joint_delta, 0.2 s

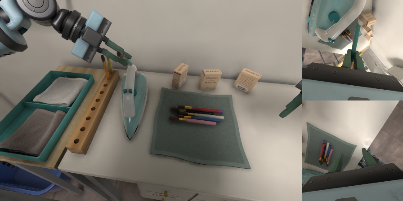R joints 138 62 -93 121 -75 97 -69, 420 -285 1011, 0 0 -100, -79 -62 0, 56. L joints 120 53 -80 100 123 -58 86, 544 138 1050, 13 -77 -63, 64 -42 64, 11. Torso joints 381. Base. Head 9 49. Camera 201 12 1281, 65 10 -75, 15 -99 0

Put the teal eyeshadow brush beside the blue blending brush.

R494500496501495495499500 L505483497524474498454496 T504 E501500
